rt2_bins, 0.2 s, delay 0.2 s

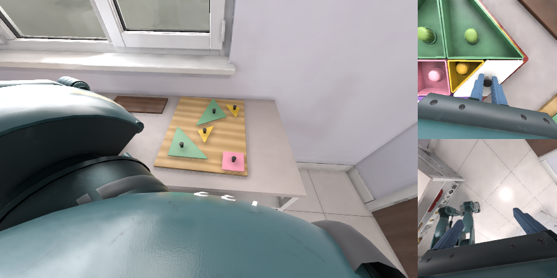R 287 -385 310, 0 0 -100, 0 -100 0, 110. L 155 650 64, 7 13 -99, 87 -50 -1, 16. Base. Head 40 50. Camera 88 50 523, 49 41 -77, 64 -77 0

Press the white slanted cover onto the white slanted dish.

0 128 128 128 128 128 128 0 128 128 128 128 128 128 254 128 128 128 128 128
